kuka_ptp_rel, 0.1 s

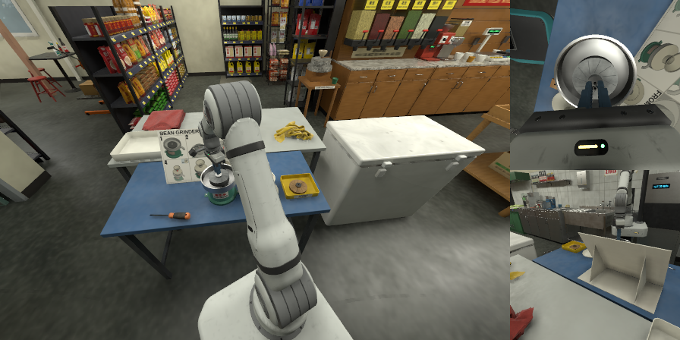R joints 3 33 96 0 51 77, 621 -25 979, 0 0 -100, 98 17 0, 10. Torso joints 521. Camera -4 110 1558, 64 -35 -68, -48 -88 0

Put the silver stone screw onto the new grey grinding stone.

PTP_REL {A1 -0.13, A2 -0.04, A3 0.17, A4 0.00, A5 -0.14, A6 0.13}
GRIP(7.4)
